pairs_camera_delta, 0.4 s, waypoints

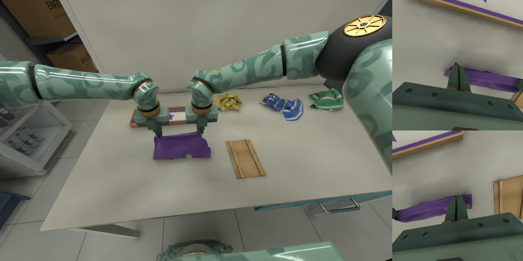R 18 0 548, -1 61 79, 100 -7 6, 2. L -152 10 539, 0 61 80, 100 -8 6, 2. Base. Head -6 49. Camera 1310, 0 -66 -75

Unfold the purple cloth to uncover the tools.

R: position x=+4 y=+8 z=-35 rotation rx=+3.6 ry=-0.4 rz=+0.4 grip=-1 | L: position x=+3 y=+12 z=-39 rotation rx=+3.3 ry=-0.4 rz=+0.4 grip=-1 | base forward=+0 left=+0 turn_left=+0.0
